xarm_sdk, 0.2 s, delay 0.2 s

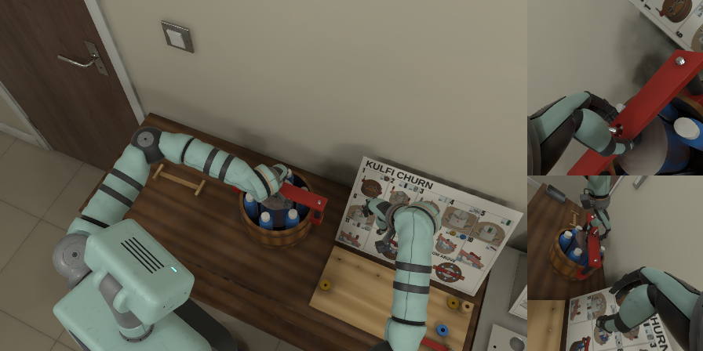R 586 -246 289, 0 0 -100, 48 88 0, 40, tips 12 13 105, 17 65 105, 3 65 105. L 567 34 198, -1 7 -100, -97 -23 -1, 34, tips 13 -15 105, 18 -61 105, 3 -62 105. Base. Camera 64 -359 1352, 38 33 -86, 61 -79 -4
right.set_servo_cartesian([586.0, -246.1, 288.9, 179.9, 0.1, 151.6])
right.set_gripper_position(420)
right.move_thumb(12.2, 12.8, 104.7)
right.move_index(17.4, 65.2, 105.3)
right.move_middle(3.2, 65.3, 105.1)
left.set_servo_cartesian([566.5, 34.4, 197.5, -179.5, 4.1, -76.8])
left.set_gripper_position(363)
left.move_thumb(12.7, -14.7, 104.8)
left.move_index(17.7, -61.5, 105.3)
left.move_middle(2.8, -62.0, 105.3)
base.move(0.0, 0.0, 0.0)

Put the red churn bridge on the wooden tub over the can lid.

right.set_servo_cartesian([586.2, -246.1, 288.7, 180.0, 0.1, 151.6])
right.move_thumb(12.3, 13.0, 104.7)
right.move_middle(3.2, 64.9, 105.0)
left.set_servo_cartesian([566.2, 34.9, 193.1, -179.5, 3.7, -76.8])
left.set_gripper_position(205)
left.move_thumb(15.3, -40.1, 98.5)
left.move_index(16.8, -45.6, 101.3)
left.move_middle(3.4, -53.3, 102.7)
